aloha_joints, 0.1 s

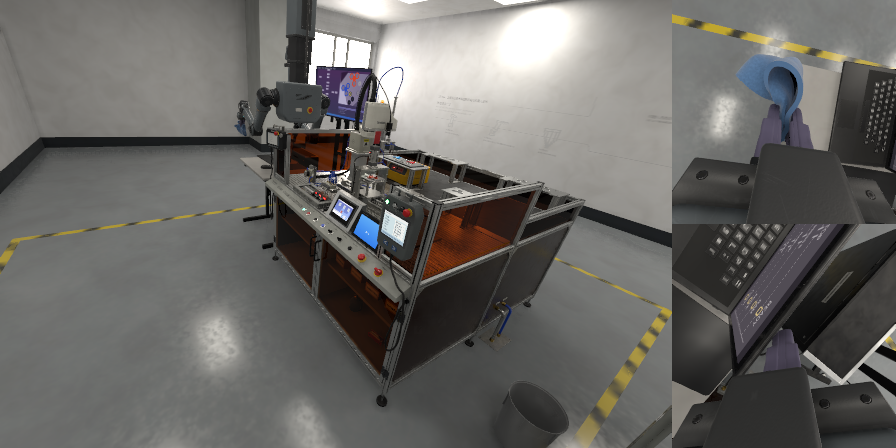R joints 15 -1 11 96 -33 -93 -31, 560 -271 218, 31 -1 -95, 76 -60 25, 0. L joints 34 -1 0 87 -10 -95 10, 671 224 347, 44 0 -90, 0 -100 0, 11. Torso joints 520. Base. Camera -2079 1102 777, 71 -55 -44, -57 -82 10
[0.588, -0.015, -0.007, 1.516, -0.174, -1.650, 0.178, 0.12, 0.257, -0.025, 0.189, 1.674, -0.570, -1.617, -0.543, 0.00, 0.520, 0.000, 0.000, 0.000]

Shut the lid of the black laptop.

[0.588, -0.016, -0.002, 1.517, -0.177, -1.650, 0.171, 0.07, 0.253, -0.053, 0.117, 1.690, -0.582, -1.622, -0.539, 0.00, 0.520, 0.000, 0.000, 0.000]
